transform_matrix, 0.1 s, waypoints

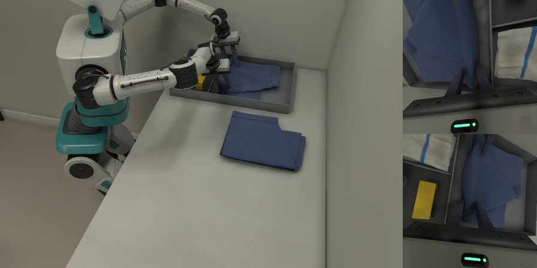R 562 107 42, 38 29 -88, 90 -34 27, 36. L 628 280 41, 30 -1 -96, -89 35 -28, 36. Base. Camera 301 -1219 1009, 8 72 -69, 99 -11 1
right matrix: 0.223 0.898 0.380 0.562 0.893 -0.345 0.290 0.107 0.391 0.274 -0.878 0.042; gripper: 0.036
left matrix: -0.340 -0.893 0.296 0.628 -0.935 0.354 -0.007 0.280 -0.099 -0.279 -0.955 0.041; gripper: 0.036
base: 0.000 0.000 0.000

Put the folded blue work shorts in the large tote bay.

right matrix: 0.219 0.896 0.386 0.560 0.895 -0.342 0.287 0.107 0.389 0.283 -0.877 0.046
left matrix: -0.338 -0.891 0.302 0.625 -0.936 0.353 -0.007 0.280 -0.100 -0.285 -0.953 0.044
